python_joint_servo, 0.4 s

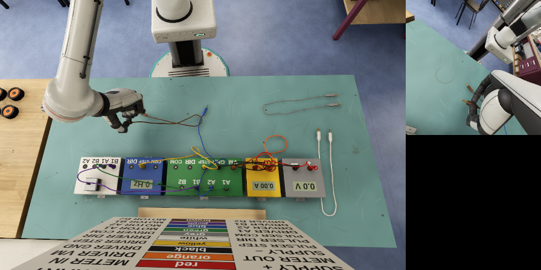R joints 17 40 68 -138 -114 32, 638 -169 97, 29 4 -96, -93 25 -27, 0, tips 24 54 155, 26 78 157, 9 64 89, -14 61 80, -31 59 72. Torso joints 495. Base. Camera 933 100 774, -32 -2 -95, 8 100 -5
arm.servo_j([0.298, 0.702, 1.194, -2.405, -1.985, 0.554])
arm.gripper.move(0.000)
arm.move_thumb(0.024, 0.054, 0.155)
arm.move_index(0.026, 0.078, 0.157)
arm.move_middle(0.009, 0.064, 0.089)
arm.move_ring(-0.014, 0.061, 0.080)
arm.move_little(-0.031, 0.059, 0.072)
torso.move(0.495)
base.move(0.000, 0.000, 0.000)

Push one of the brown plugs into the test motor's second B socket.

arm.servo_j([0.420, 0.695, 1.188, -2.230, -1.964, 0.507])
arm.move_thumb(0.026, 0.065, 0.149)
arm.move_index(0.028, 0.067, 0.151)
arm.move_ring(-0.014, 0.061, 0.079)
arm.move_little(-0.031, 0.059, 0.073)
